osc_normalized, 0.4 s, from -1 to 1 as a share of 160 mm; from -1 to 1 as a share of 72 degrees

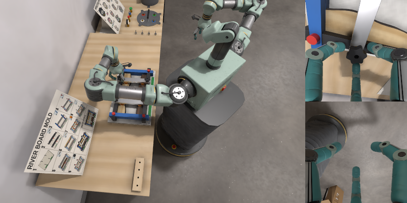R 334 -354 170, 0 1 -100, -29 -96 -1, 64, tips 0 -40 147, 35 20 147, -35 20 146. L 478 298 99, 0 0 -100, -100 1 0, 49, tips 0 33 147, 28 -16 147, -28 -16 146. Base. Camera -154 519 1002, 34 -27 -90, -65 -76 -1

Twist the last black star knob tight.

[0.000, 0.000, 0.000, 0.000, 0.000, 0.000, 0.10, 0.000, 0.000, 0.000, 0.000, 0.000, 0.000, 0.000, 0.000, 0.000, 0.003, -0.003, -0.001, -0.001, -0.007, 0.620, 0.31, 0.000, 0.000, 0.000, 0.000, 0.000, 0.000, 0.000, 0.000, 0.000, 0.000, 0.000, 0.000]
